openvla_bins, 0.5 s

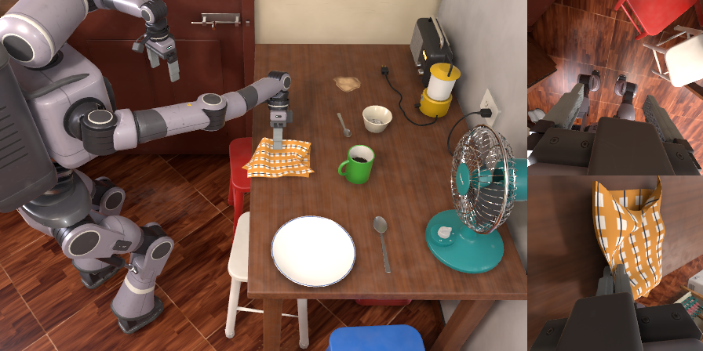R 46 -100 1619, -1 93 36, 0 36 -93, 7. L -318 -340 1595, 0 67 74, 70 53 -47, 94. Camera 1166, 0 -67 -75

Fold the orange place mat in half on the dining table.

128 128 129 127 128 129 19 128 128 128 128 128 128 255
